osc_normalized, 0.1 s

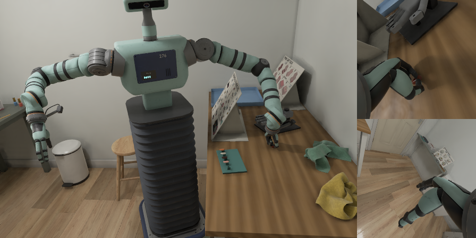R 285 -478 222, 0 0 -100, 100 0 0, 81, tips 13 -10 103, 18 89 104, 3 90 105. L 294 494 3, 29 16 -94, 96 -3 29, 0, tips 15 -31 90, 16 -44 91, 5 -38 54. Base. Camera 1165 -184 676, -88 21 -42, 27 96 -8

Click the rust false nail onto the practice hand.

[0.000, 0.000, 0.000, 0.000, 0.000, 0.000, -1.00, 0.000, 0.000, 0.000, 0.000, 0.000, 0.000, 0.000, 0.000, 0.000, -0.002, 0.000, -0.012, 0.000, 0.000, 0.000, 1.00, 0.000, 0.000, 0.000, 0.000, 0.000, 0.000, 0.000, 0.000, 0.000, 0.000, 0.000, 0.000]
